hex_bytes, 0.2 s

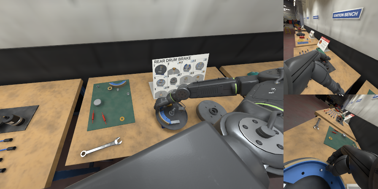R 114 560 271, -1 99 -11, -100 0 9, 0, tips 13 33 104, 19 46 105, 6 46 105, -8 37 47, -19 35 43. L -500 173 58, 8 67 74, 99 3 -14, 81, tips 13 10 103, 18 -89 104, 3 -89 105, -11 -90 102, -24 -88 86. Base. Head -23 54. Camera 645, 0 81 58, 100 0 0

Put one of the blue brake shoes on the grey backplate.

805803830800800800FFF8008008008008008008008008008008008008008008007FF8047FB800800800000800800800800800800800800800800800800800800800800800800800800
